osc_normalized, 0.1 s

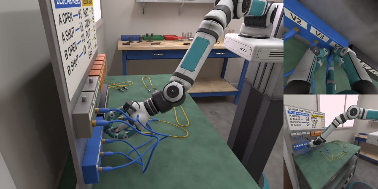R 749 483 125, 86 10 -50, -4 -96 -27, 17, tips 0 -17 146, 15 -5 145, 9 13 145, -10 14 146, -16 -6 146. Base. Camera 637 1001 520, 1 -90 -45, -100 -1 1

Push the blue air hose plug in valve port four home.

[0.000, 0.000, 0.000, 0.000, 0.000, 0.000, 0.62, 0.000, 0.009, -0.001, -0.006, 0.000, -0.002, -0.006, -0.007, -0.005, 0.000, 0.000, 0.000, 0.000, 0.000, 0.000, 0.000, 0.000, 0.000]
